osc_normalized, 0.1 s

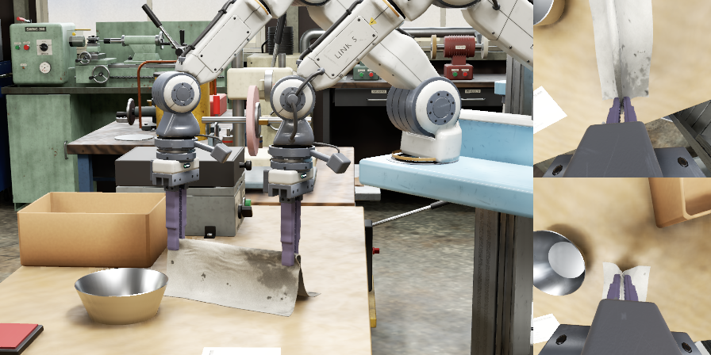R 748 -303 76, 5 1 -100, -92 -40 -5, 7. L 666 -114 75, 4 2 -100, -92 -40 -5, 6. Camera 1525 874 451, -62 -76 -19, -77 64 -1

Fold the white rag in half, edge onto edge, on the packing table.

[0.040, 0.019, 0.075, 0.019, -0.042, 0.000, 0.87, 0.040, 0.018, 0.078, 0.017, -0.042, -0.001, 0.92]
